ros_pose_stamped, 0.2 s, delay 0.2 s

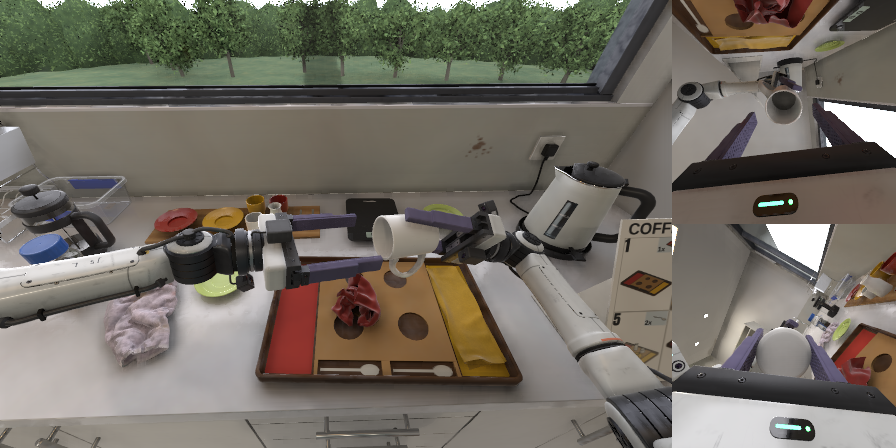R 527 -147 216, 4 97 24, 36 21 -91, 76. L 490 -65 221, 25 -96 -15, 97 25 0, 104. Base. Head -3 39. Camera 156 -5 530, 78 -4 -63, -5 -100 0
right_pose: {position: {x: 0.5266, y: -0.1467, z: 0.2159}, orientation: {x: -0.609, y: -0.098, z: -0.156, w: 0.772}}
right_gripper: {position: 0.0761}
left_pose: {position: {x: 0.4903, y: -0.0648, z: 0.2212}, orientation: {x: 0.463, y: 0.599, z: -0.402, w: 0.515}}
left_gripper: {position: 0.1040}
base: {forward: 0.0000, left: 0.0000, turn_left: 0.000}
head: {pan: -0.053, tilt: 0.680}

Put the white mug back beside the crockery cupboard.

right_pose: {position: {x: 0.5264, y: -0.1465, z: 0.2165}, orientation: {x: -0.609, y: -0.097, z: -0.156, w: 0.772}}
right_gripper: {position: 0.0659}
left_pose: {position: {x: 0.4936, y: -0.0789, z: 0.2187}, orientation: {x: 0.463, y: 0.599, z: -0.402, w: 0.515}}
base: {forward: 0.0001, left: -0.0001, turn_left: 0.000}
